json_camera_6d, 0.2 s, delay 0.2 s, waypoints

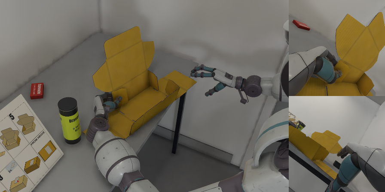R 286 -63 1558, -75 25 61, -56 -72 -40, 119, tips 21 -14 152, 30 128 154, 6 130 155. L -129 14 1459, 64 -25 72, 74 47 -49, 0, tips 29 -48 151, 31 -70 153, 4 -64 155. Base. Camera 1810, 4 -76 -65
{"right": {"position": [0.286, -0.063, 1.558], "rotation": [-0.342, 0.647, -0.682, -0.563, -0.722, -0.403], "gripper": 0.119, "thumb": [0.021, -0.014, 0.152], "index": [0.030, 0.128, 0.154], "middle": [0.006, 0.130, 0.155]}, "left": {"position": [-0.129, 0.014, 1.459], "rotation": [0.214, -0.849, -0.484, 0.737, 0.465, -0.491], "gripper": 0.000, "thumb": [0.029, -0.048, 0.151], "index": [0.031, -0.070, 0.153], "middle": [0.004, -0.064, 0.155]}, "base": [0.000, 0.000, 0.000]}

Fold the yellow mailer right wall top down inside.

{"right": {"position": [0.312, -0.014, 1.626], "rotation": [-0.403, 0.614, -0.679, -0.327, -0.789, -0.520], "gripper": 0.119, "thumb": [0.021, -0.014, 0.152], "index": [0.030, 0.129, 0.154], "middle": [0.006, 0.130, 0.154]}, "left": {"position": [-0.127, 0.019, 1.464], "rotation": [0.209, -0.853, -0.479, 0.735, 0.460, -0.499], "gripper": 0.000, "thumb": [0.026, -0.078, 0.137], "index": [0.029, -0.051, 0.145], "middle": [0.006, -0.052, 0.148]}, "base": [0.000, 0.000, -0.001]}
